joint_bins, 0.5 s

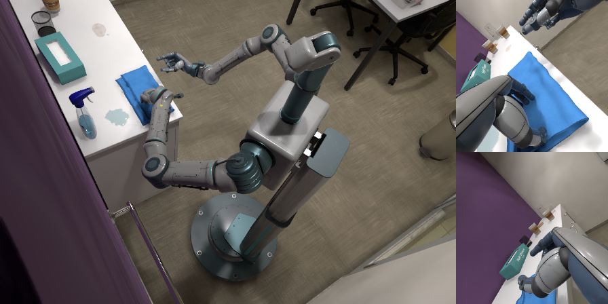R joints 82 44 48 83 -79 60 50, 673 -165 917, 55 83 -5, 83 -55 10, 23, tips 16 19 122, 15 76 123, 6 36 86, -9 31 79, -18 32 70. L joints 59 25 100 83 -125 -62 60, 600 -22 821, 1 -1 -100, -91 41 -1, 55, tips 15 -13 122, 21 -83 123, 4 -83 123, -12 -83 120, -28 -84 106. Torso joints 845. Camera -8 662 2075, 15 -48 -87, -83 -54 15

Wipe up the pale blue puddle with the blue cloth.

128 128 128 128 128 128 128 61 128 128 128 128 128 128 128 128 128 128 128 128 128 128 128 127 127 127 126 127 130 128 150 128 128 128 128 128 128 128 128 128 128 128 128 128 128 128 128
